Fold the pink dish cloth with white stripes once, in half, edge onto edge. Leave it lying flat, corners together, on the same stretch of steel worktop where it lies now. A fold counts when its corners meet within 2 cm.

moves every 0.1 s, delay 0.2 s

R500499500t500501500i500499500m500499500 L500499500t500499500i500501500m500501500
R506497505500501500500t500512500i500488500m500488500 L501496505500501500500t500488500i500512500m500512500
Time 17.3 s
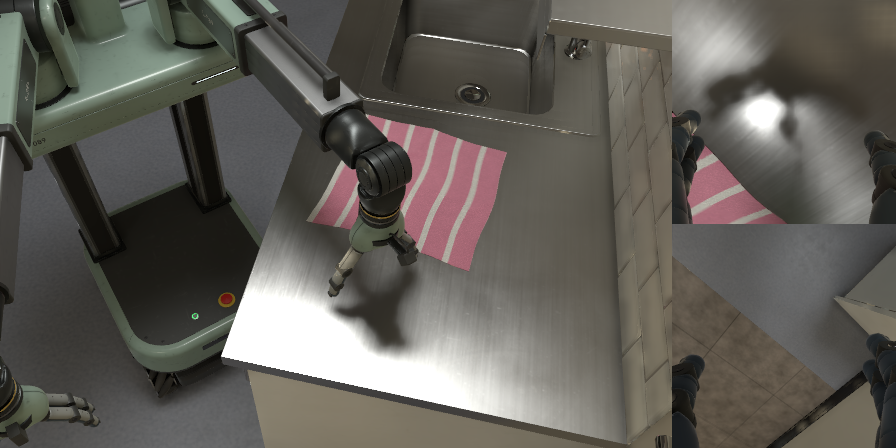C553 R395736325500600500584500554126t500425646i512574647m488574647e389674350 L517722392500600500416500446126t500575645i512426647m488426647e504662413

R516493512500503500500 L504491511500503500500i500512500m500512500
R529489522500506500500t500511499i500490499m500490499 L508487520500506500500t500489500i500511500m500511500
R540485529500508500500t500507499i500490499m500490499 L510484527500508500500t500493499i500511499m500511499
R546483534500509499500t500506500i500489500m500489500 L511483531500510500500t500494500i500511500m500511500
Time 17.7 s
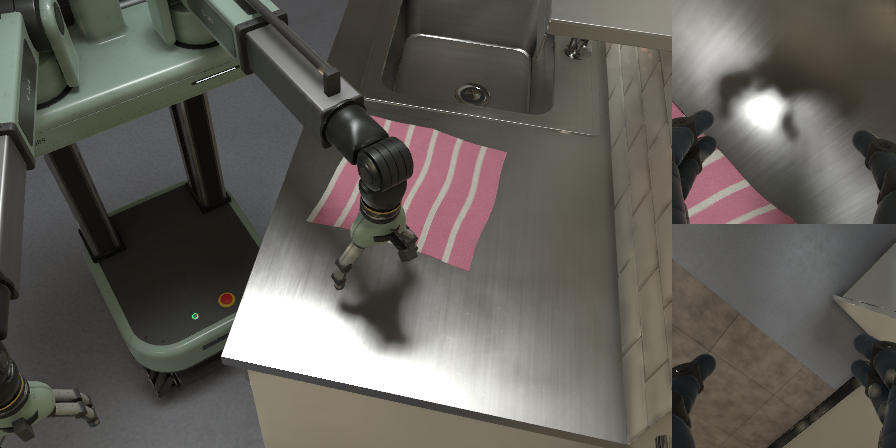C553 R398735328500600500585500552110t500436646i512562647m488562647e391673351 L518720394500600500415500448110t500564646i512437647m488437647e504661415

R549481535500510499500t500506500i500488500m500488500 L512484533500510500500t500494500i500511500m500511500
R549482536500510499500t500506500i500488500m500488500 L512486533500510500500t500494500i500512500m500512500
R549482536500510499500t500507500i500488500m500488500 L513488533500510500500t500493500i500512500m500512500
R549482535500510499500t500508500i500488500m500488500 L512489533500510500500t500492500i500512500m500512500
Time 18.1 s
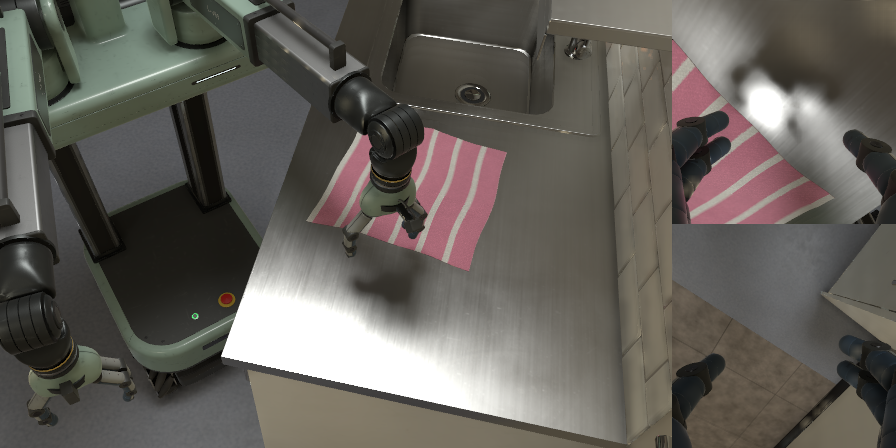C553 R414729339500600500591500542089t500444646i512550647m488550647e403669361 L522715405500600500409500458090t500557646i512449647m488449647e507656424

R549482535500510499500t500509500i500488500m500488500 L512489533500510500500t500491500i500512500m500512500
R549483535501510500500t500509500i500488500m500488500 L512490533501510500500t500491500i500512500m500512500
R550483536501510499500t500509500i500494500m500494500 L512491533501511500500t500491500i500506500m500506500
R550484535500510499500t500509500i500495500m500495500 L512492533500510500500t500491500i500505500m500505500
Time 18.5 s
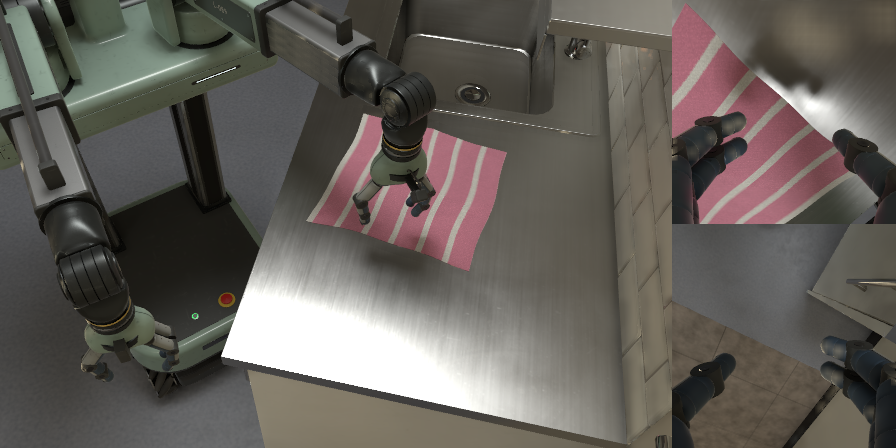C553 R431723351501600499595499531066t500453646i512536647m488536647e417664373 L526711416500600499405500469067t500547646i512464647m488464647e510653434

R550485536500510499500t500511500i500496500m500496500 L512493533500510500500t500489500i500504500m500504500
R549485535500510499500t500508500i500499500m500499500 L512494533500510500500t500488500
R550485535501510499500t500507499i500493499m500493499 L512494533500510500500t500496499i500505499m500505499
R550485535501510499500t500505500i500499500m500499500 L512494533500510500500t500488496i500512497m500512497
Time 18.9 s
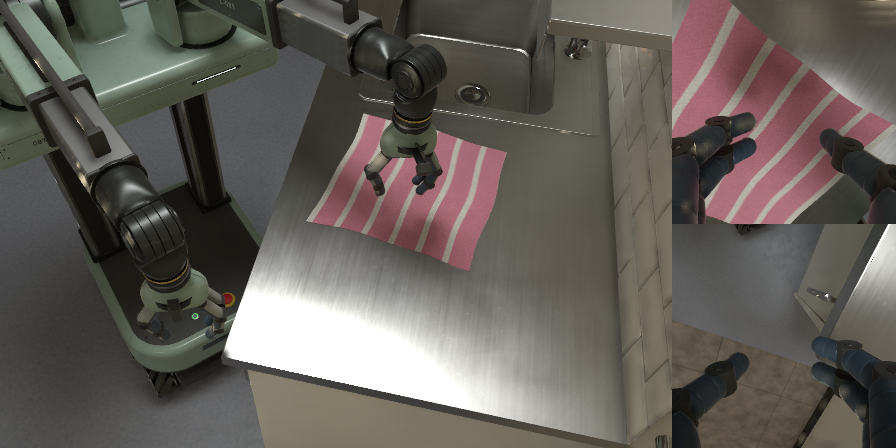C553 R449718364501600499598499519048t500465646i512529647m488529647e431659383 L531708428500600499402500482048t500536646i512470647m488470647e513651444

R550486535500510499500t500509498i500493499m500493499 L512494533501510500500t500494499i500504499m500504499
R550486535500511499500t500517495i500488497m500488497 L512495533501510499500t500488498i500506499m500506499
R550487535500511499500t500500501i500502500m500502500 L512495532500511499500t500503502i500494502m500494502
R551488535500510499500t500495502 L512496533500510500500
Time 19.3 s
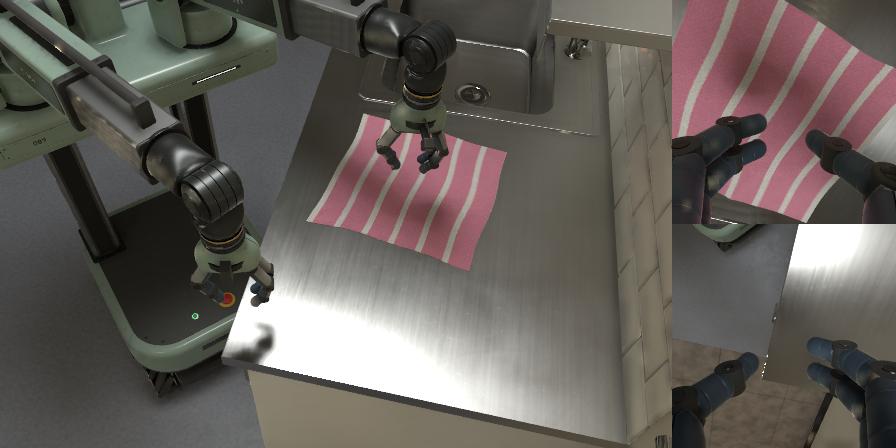C553 R466713376502600499600498506035t500473645i512525646m488525646e446655393 L535707439500600499400500494030t500525644i512478645m488478645e516650455

R551489536500510499500 L512497533500510500500i500494501m500494501
R551491536500510499500 L512499533501510500500
R551493536501510498500 L512500533500511500500
R551496535501510498500t500499500 L512502533500510500500
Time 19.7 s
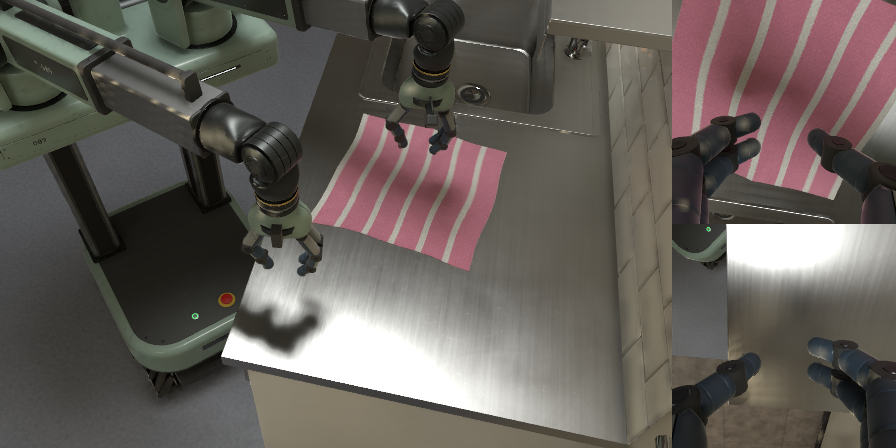C553 R484709389502600498600498494038t500472646i512527646m488527646e461652403 L540706451500600499400500506038t500528645i512473647m488473647e519649464

R551499535500510498500 L512505533500510500500
R551503535500511499500 L512509532501510499500
R551507535500511499500 L512511532501511499500
R548510533500510498500 L511513531500510499500
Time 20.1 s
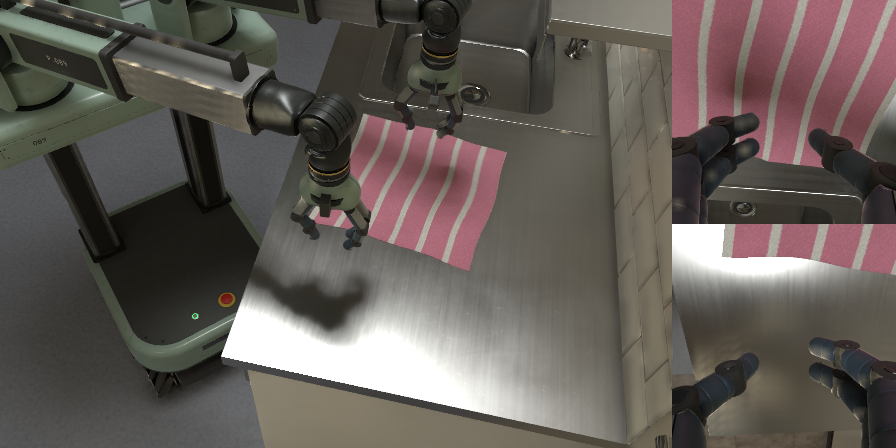C553 R503708401504600498598496481040t500471646i512528646m488528646e477650413 L544707463500600499402500519039t500529645i512472646m488472646e522650474

R543512531500509498500 L510513529500509500500
R536512526500507498500 L508513524500507500500
R529510520501506499500 L506511519501506500500
R519507513501504499500 L504507512
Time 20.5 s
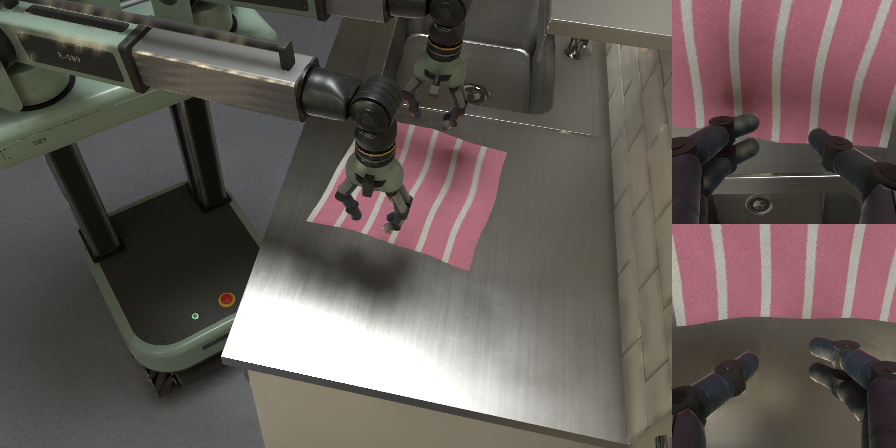C553 R519712413505600497595495469040t500471646i512528646m488528646e492653423 L548712474501600499405501531039t500529645i512472646m488472646e524654483

R510503507 L501504506500502499500
hold
L499499500
hold
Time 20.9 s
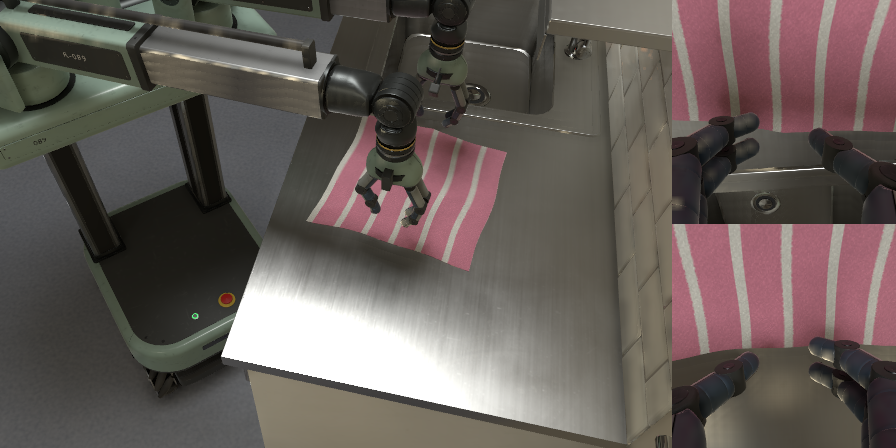C553 R526714417505600498594494465040t500471646i512528646m488528646e499656427 L549715478501600499406501535039t500529645i512472646m488472646e526657488

hold
hold
hold
R498499499 L499498499
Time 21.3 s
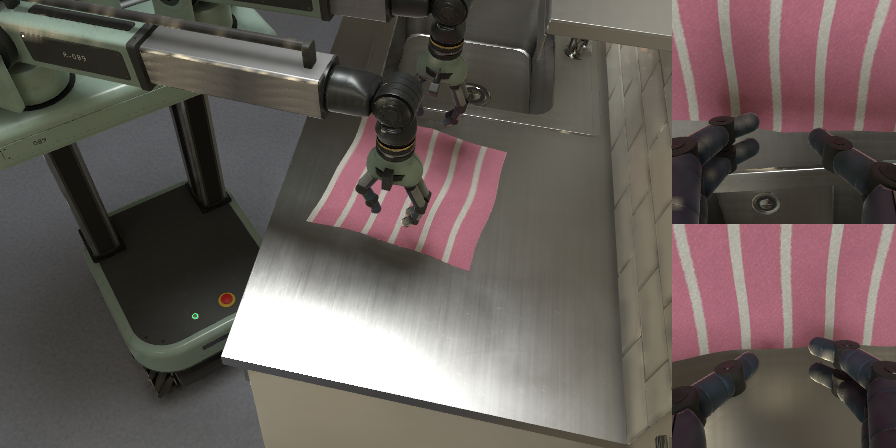C553 R526714417505600498594494465040t500471646i512528646m488528646e499656427 L550715478501600499406502535039t500529645i512472646m488472646e526657488

hold
hold
R499498499
hold
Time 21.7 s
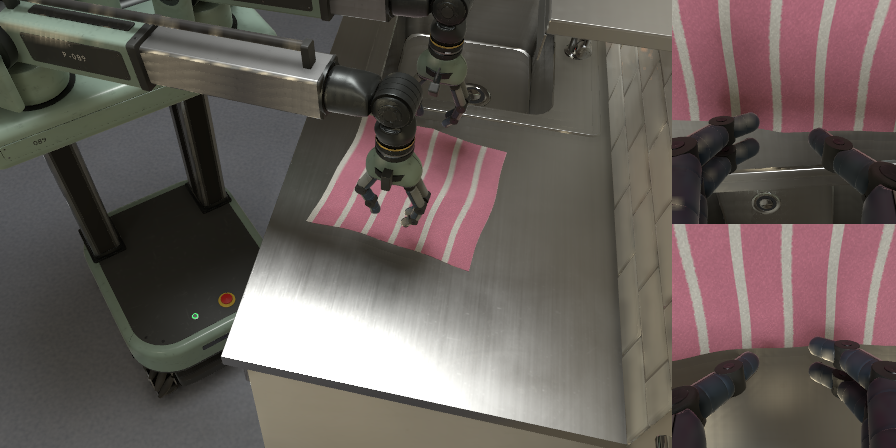C553 R526714417506600498594494465040t500471646i512528646m488528646e499656427 L550715478501600499406502535039t500529645i512472646m488472646e526656487

L499499500
R500502499 L499502500
R503513499499500499500 L503513499
R506525499499500498500 L506524499
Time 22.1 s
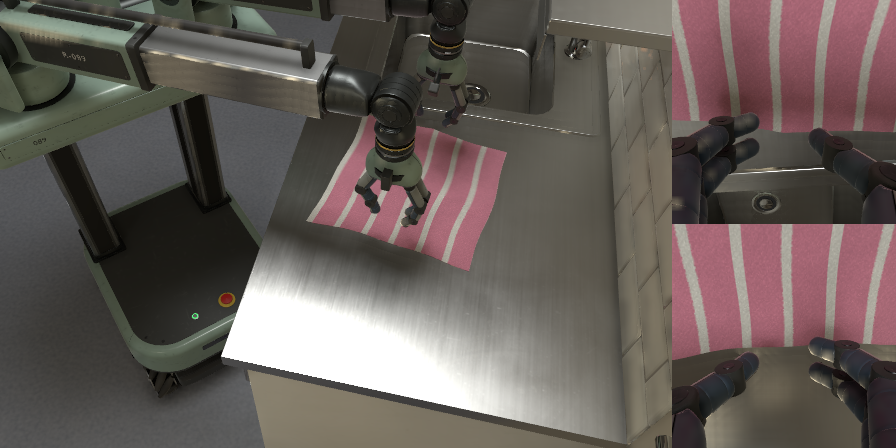C553 R526714417506600498594494465040t500471646i512528646m488528646e499655427 L549715478501600499406502535039t500529645i512472646m488472646e525656487

R505532500 L506531499
R503531500 L503531500
R500524500 L500524500500500500500
R499515500 L499515500
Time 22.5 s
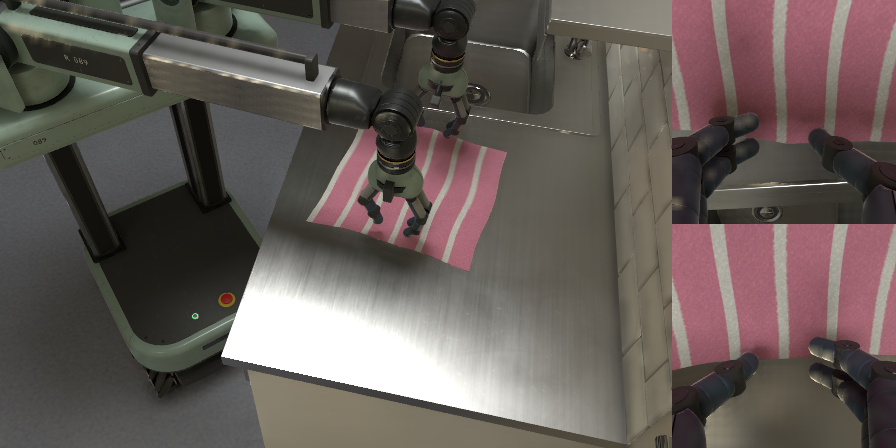C553 R528723417507600497593493465040t500471646i512528646m488528646e500661427 L551723477501600499406501535039t500529645i512472646m488472646e527662487

L499507500
hold
R500502499
Lt500501500
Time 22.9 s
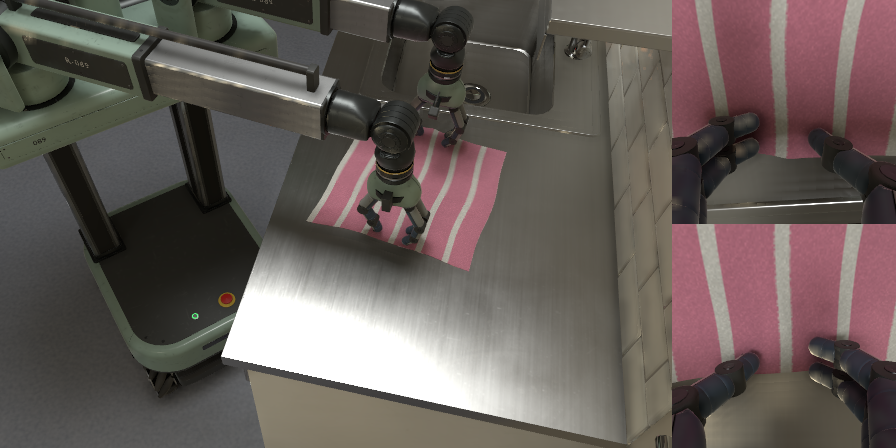C553 R527728417507600497593492465039t500472645i512528646m488528646e500667427 L551728478501600499406501535039t500528645i512472646m488472646e527667487

hold
hold
R498502500500501501500 L499501499500501500500t500502501
R495502501501502502500 L499501499500502500500m500500501
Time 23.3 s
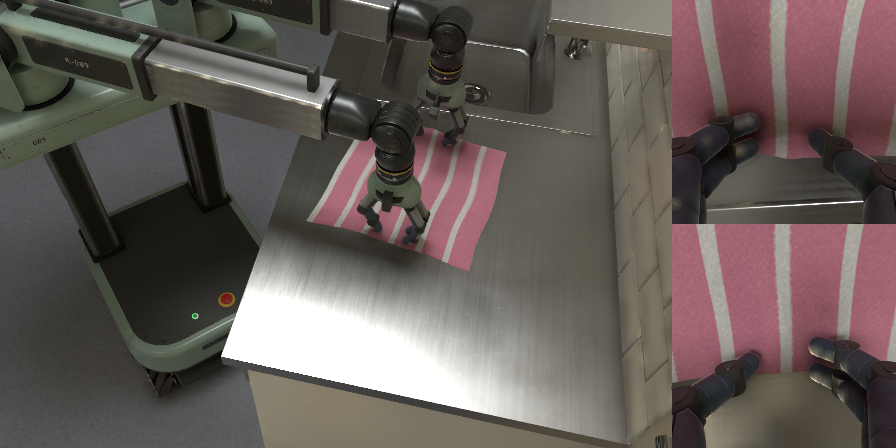C553 R527728417507600497593493465039t500472645i512528646m488528646e500667427 L551728478501600499406501535039t500528645i512472646m488472646e527667487

R492502503502504503500t500498501 L498501500500504500500
R490502504502504504500 L498501500500505500500
R490502504501504503500t500496501
R491502503501503502500t500496501 L498502500500503500500
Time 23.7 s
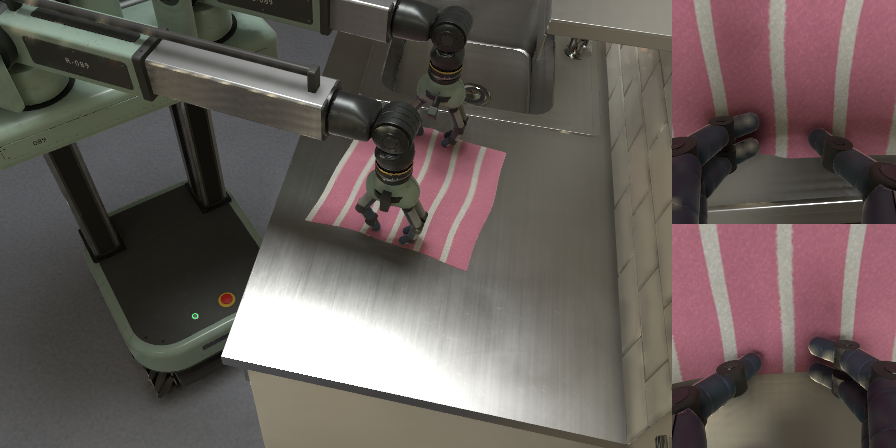C553 R526728418504600499593496462038t500473645i512528646m488528646e500667427 L551728478501600499407501538039t500529645i512472646m488472647e527667487

hold
Rt500496501
Rt500495501 L499502499500501500500t500502501
hold
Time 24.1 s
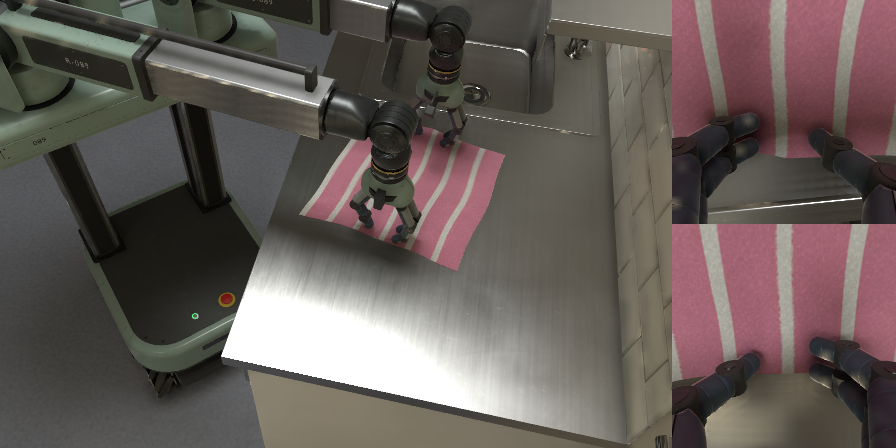C553 R523728419501600500591498459039t500472645i512528646m488528646e499667428 L551728478501600499409501541039t500529645i512472646m488472647e527667487

Lt500503501
hold
Rt500503501i500496500m500496500 Lt500496500i500505500m500505500
Lt500495500
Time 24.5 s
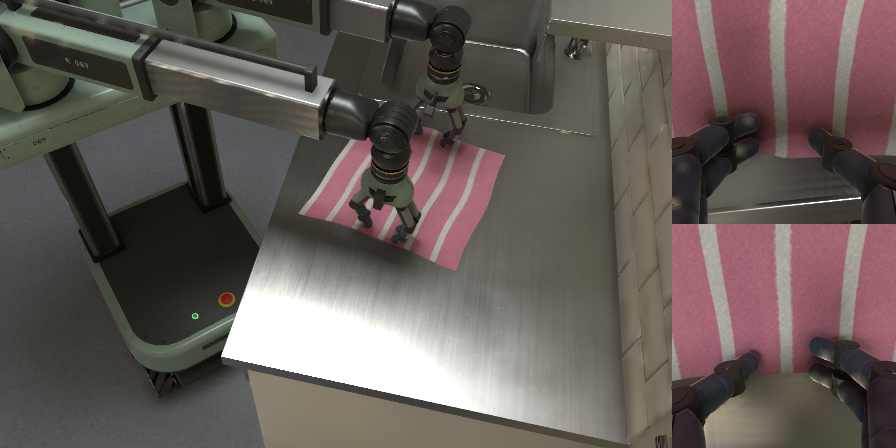C553 R523728419501600500591499459040t500471645i512528646m488528646e499667427 L551728478501600499409501541039t500528646i512472646m488472647e527667487

Rt500504500i500496500m500496500 Lt500495500m500505500
Rt500505500i500496500m500496500 Lt500495500i500505500m500505500
Rt500505500i500496501m500496501 Lt500495500i500505500m500505500
Rt500505500i500496500m500496500 Lt500495500m500505500
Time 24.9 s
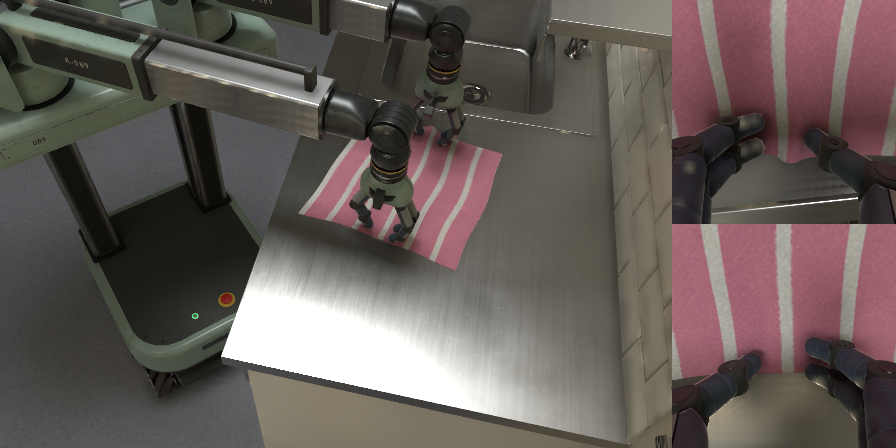C553 R523728419501600500591499459033t500474645i512524646m488524646e499667427 L550728478501600499409501541031t500524645i512477646m488477647e527667487

Rt500505500i500495500m500495500 Lt500495500i500505500m500505500
Rt500505500i500495500m500495500 Lt500496500i500505500m500505500
Rt500504500i500495500m500495500 Lt500496500m500504500
Rt500504500i500495500m500495500 Lt500496500i500505500m500504500
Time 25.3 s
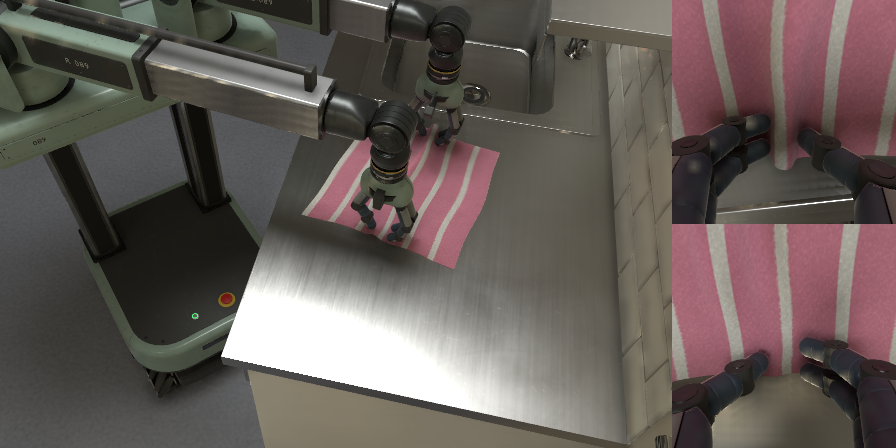C553 R523728419501600500591499459023t500480645i512519647m488520646e499667427 L550728478501600499409501541019t500519645i512482646m488482646e527667487

Rt500504500i500495500m500495500 Li500504500m500504500
Rt500504500i500495500m500495500 Lt500497500i500504500m500504500
Rt500504500i500495500m500495500 L500501500t500497501i500504501m500504501
Rt500504500i500495500m500496500 Lt500497501i500504501m500504501
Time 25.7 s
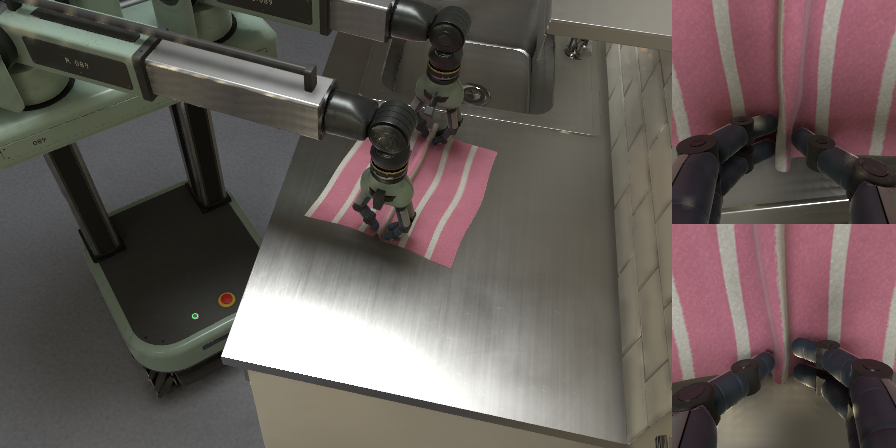C553 R523728419501600500591498459012t500485645i512514647m488514646e499667428 L550728478501600499409501541010t500514645i512488646m488487646e527667487

Ri500495500m500496500 Lt500497500i500504500m500504500
Rt500503501i500495500m500496500 Lt500496500i500506500m500505500
Rt500503501i500495500m500496500 Lt500496500i500505500m500505500
Rt500504500i500495500m500496500 Lt500496500i500505500m500504500
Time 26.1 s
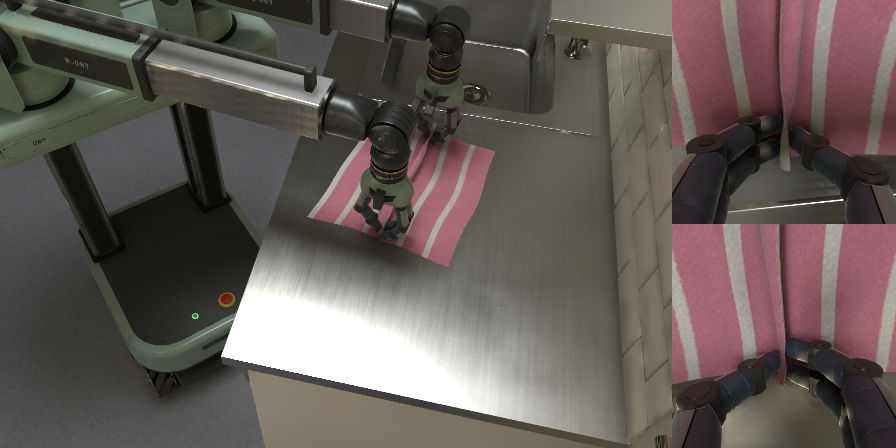C553 R523728419502600500591498459002t500489645i512508646m488509646e499667428 L550728478501600499409501541001t500510645i512492647m488492646e527667487

Rt500504500i500495500m500496500 Lt500495500i500506500m500505500
Rt500501500i500495500m500495500 Lt500500499m500506500
Rt500500499m500494500 Lt500497499i500503499m500503499
Rt500502499i500497499m500498499 Lt500492497i500506497m500506497
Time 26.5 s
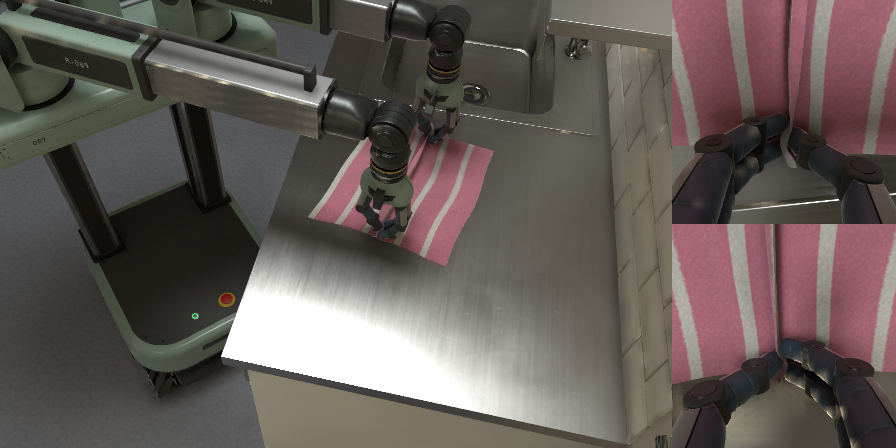C553 R523728419502600500591498459000t500491646i512505647m488506647e499667428 L550728478501600499409502541000t500509646i512496648m488494647e527667487

Rt500506498i500495498m500497498 Li500506497
Rt500509497i500495497m500496497
hold
Rm500495498
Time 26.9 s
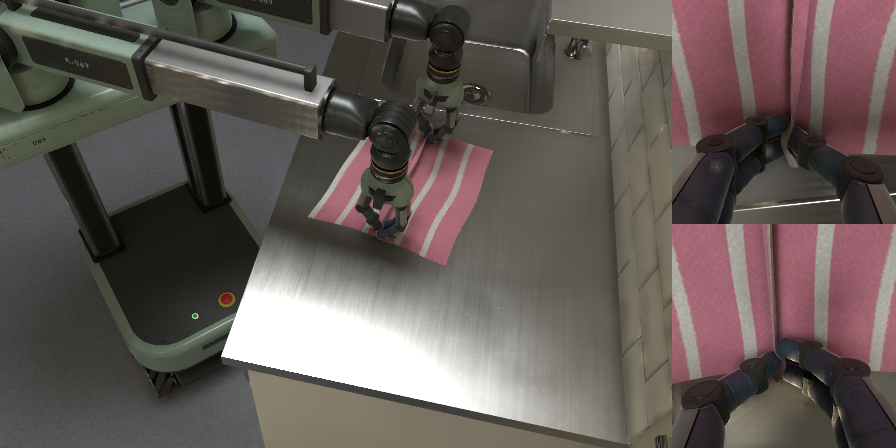C553 R523728419502600500591498459000t500490646i512503647m488505647e499667428 L550728478501600499409502541000t500509646i512496647m488495647e527667487

hold
hold
hold
hold
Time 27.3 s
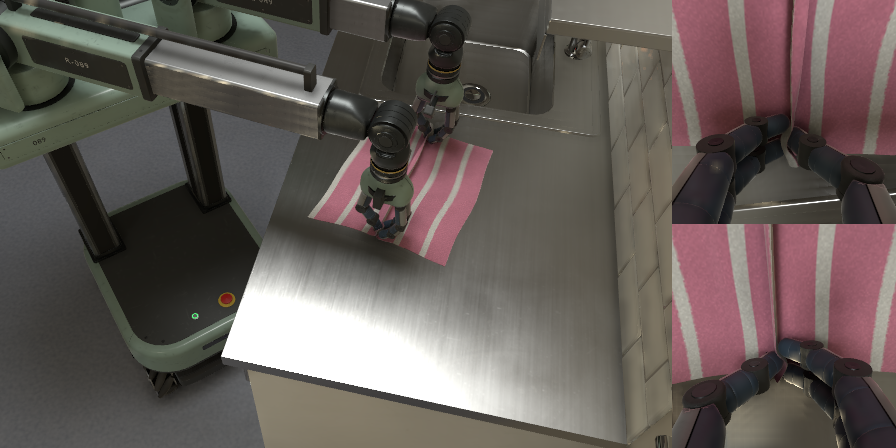C553 R523728419502600500591498459000t500491646i512504647m488505647e499667428 L550728478501600499409501541000t500509646i512496647m488495647e527667487

hold
hold
hold
R500496499 L500496499
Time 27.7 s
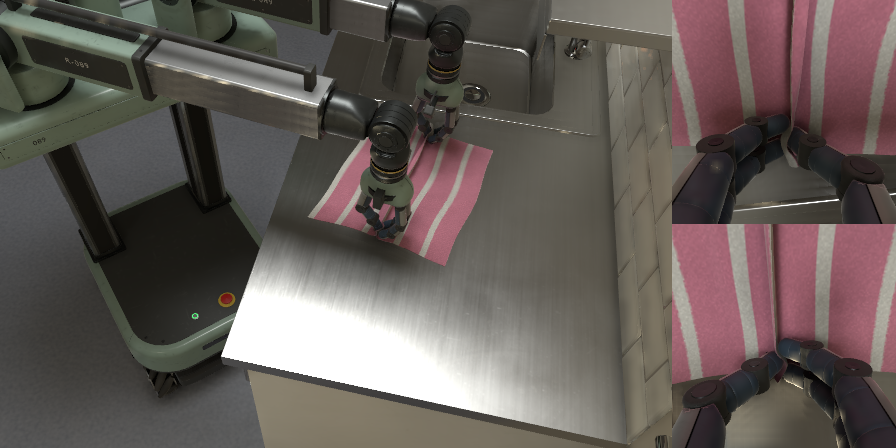C553 R523728419502600500591498459000t500491646i512504647m488505647e499667428 L550728478501600499409501541000t500509646i512496647m488495647e527667487

R500488499499501500500 L501488499
R501473497498502499500 L504473496499501498500
R501460495497504497500 L507460492498503497500
R502454492497505496500 L513455486497506496500
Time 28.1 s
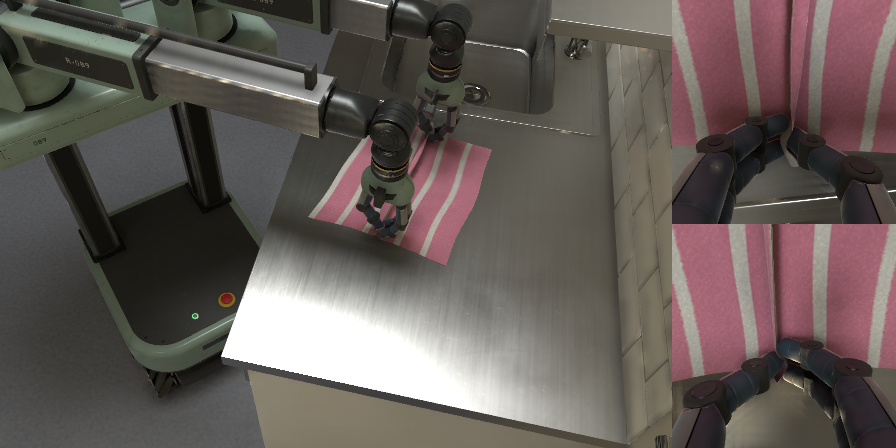C553 R523726419501600499591498459000t500491646i512504647m488505647e499666428 L551726477501600499409501541000t500509646i512496648m488495647e527666487

R503455490497507496500 L517456481497508496500
R504458488497509496500 L522459477497509496500
R505461487497510495500 L524461475497510496500
R505463486497511494500 L526463473497510496500
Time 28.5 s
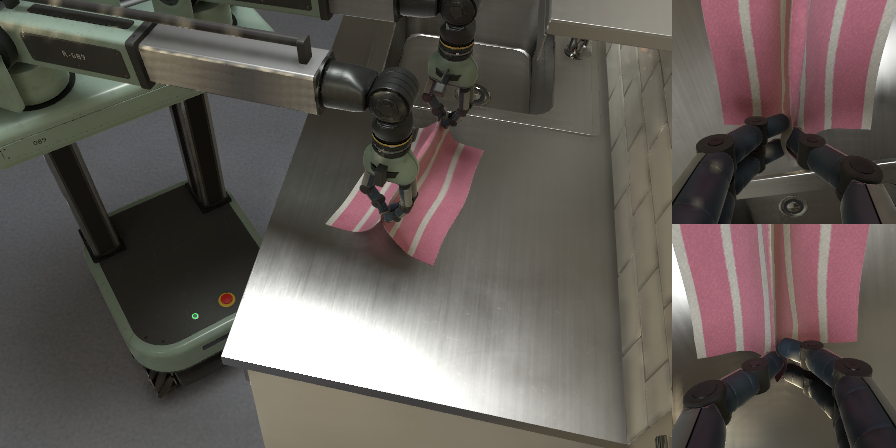C553 R525711416506600495588493453000t500491646i512504647m488505647e498654428 L556711472506600495412507547000t500508646i512496648m488495647e529655485

R506466486497511493500 L526465472497511495500
R505470486497510493500 L525470473497511495500
R505475487496509493500 L524474475497510495500
R504481489497508494500 L520480478497508495500
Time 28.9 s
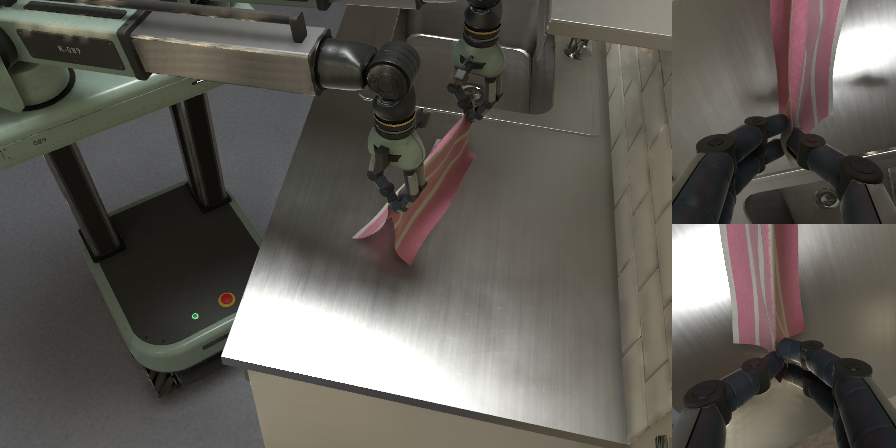C553 R527698411512599491580485442000t500491646i512504647m488505647e497643426 L565698463510599491419513558000t500508646i512496648m488495647e536644479

R503486491497507496500 L516485482498506495500
R502491494 L510491489498504497500
R500495497499502499500
hold
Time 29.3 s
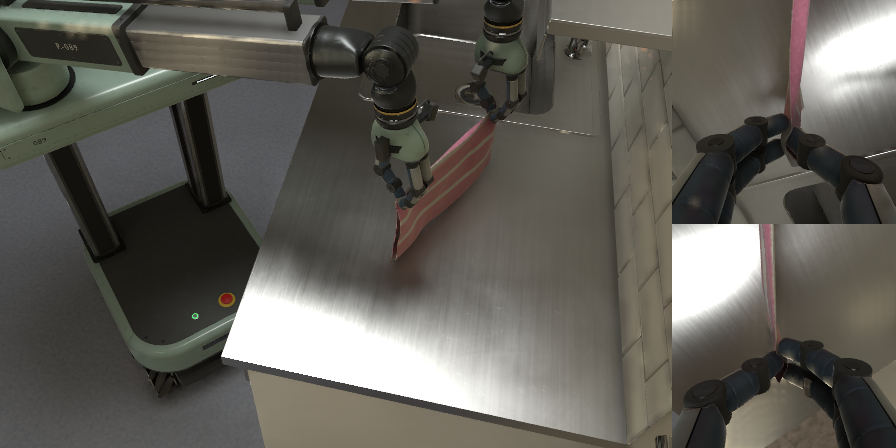C553 R529692407517597486573478436000t500491646i512504647m488505647e495638425 L572692455514598487426519565000t500508646i512496648m488495647e541638474

R499499500
hold
hold
hold
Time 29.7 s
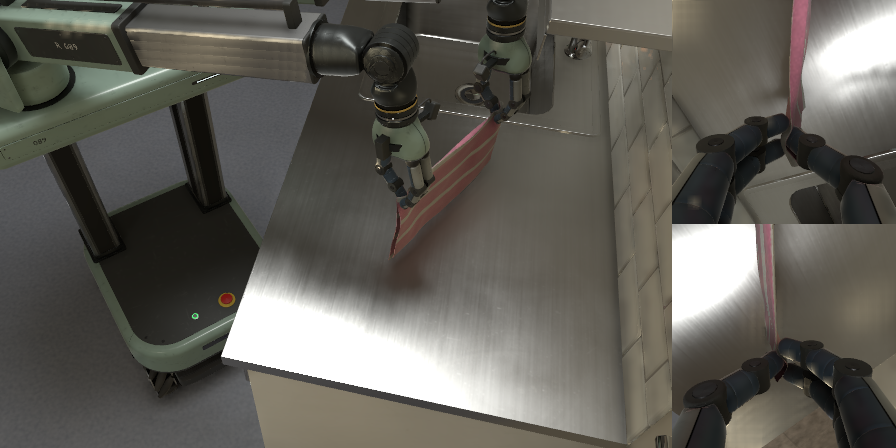C553 R529691407517597485572477435000t500491646i512504647m488505647e495637425 L573691455514598486427520565000t500508646i512496648m488495647e542638474

L499499500
hold
hold
hold
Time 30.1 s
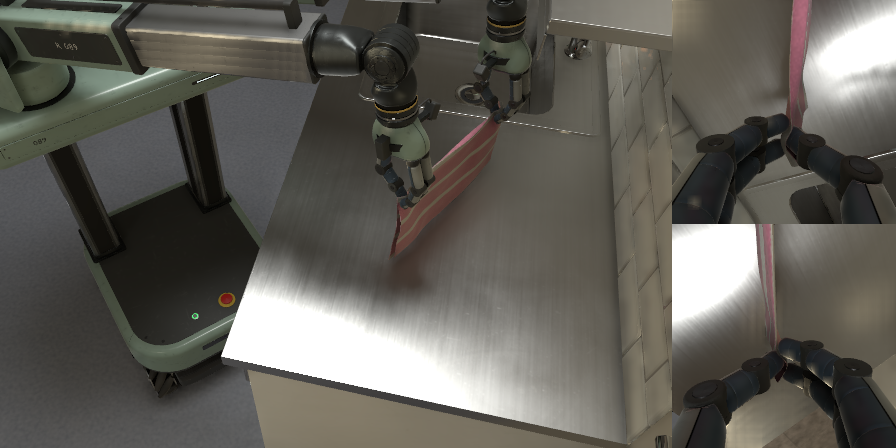C553 R529691407517597485572477435000t500491646i512504647m488505647e495637425 L573691455514598486427520565000t500508646i512496648m488495647e542638474

hold
hold
hold
hold
